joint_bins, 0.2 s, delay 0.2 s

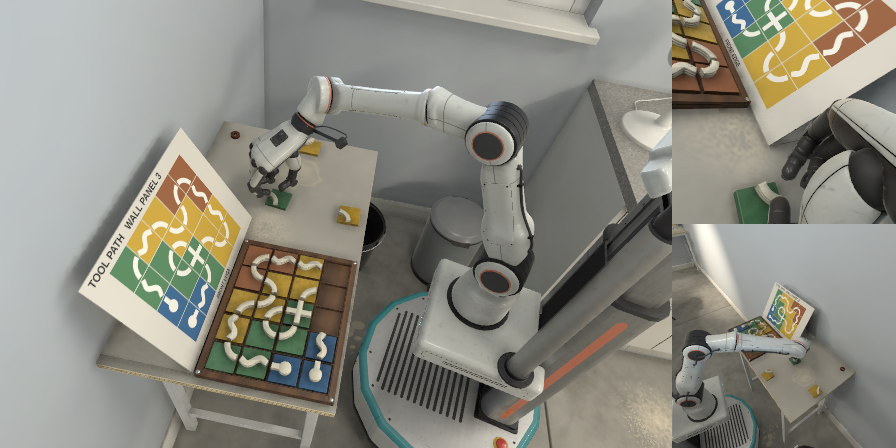R joints 13 19 91 25 70 -105, 669 10 36, 3 5 -100, 60 80 6, 11, tips 24 42 155, 25 87 157, 9 61 105, -14 57 94, -30 55 85. Torso joints 281. Base. Camera 312 756 930, 14 -62 -77, -93 -35 11

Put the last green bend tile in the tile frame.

128 128 128 128 128 128 11 128 128 127 128 126 128 128 128 128 128 128 128 128 128 128 128 128 128 128
